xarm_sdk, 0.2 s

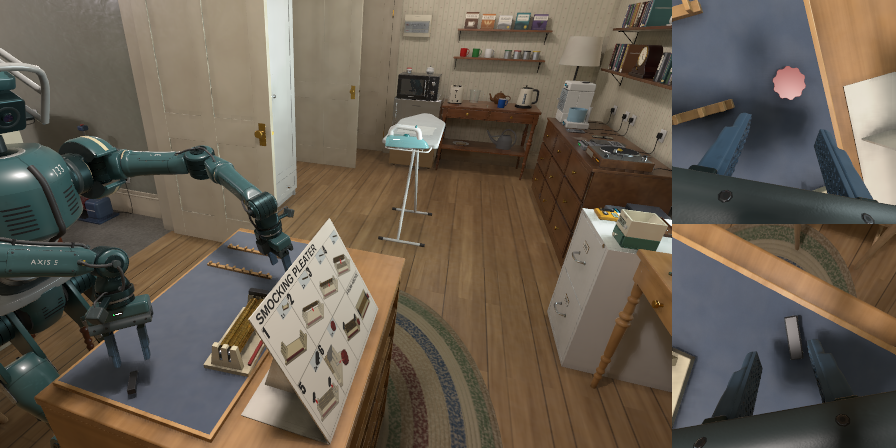R 488 -162 919, 21 -19 -96, -76 -65 -4, 45. L 633 250 927, 11 21 -97, 88 -47 0, 62. Base. Camera 1064 -587 1534, -27 85 -45, 95 32 2
right.set_servo_cartesian([487.6, -162.0, 918.8, -177.6, -16.3, -50.1])
right.set_gripper_position(348)
left.set_servo_cartesian([632.8, 249.9, 926.9, -179.8, -13.6, 61.9])
left.set_gripper_position(478)
base.move(0.0, 0.0, 0.0)

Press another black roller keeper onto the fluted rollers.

right.set_servo_cartesian([481.0, -160.6, 916.8, -180.0, -15.2, -53.0])
left.set_servo_cartesian([632.6, 254.3, 925.9, -179.8, -14.1, 60.8])
base.move(0.1, 0.0, 0.0)
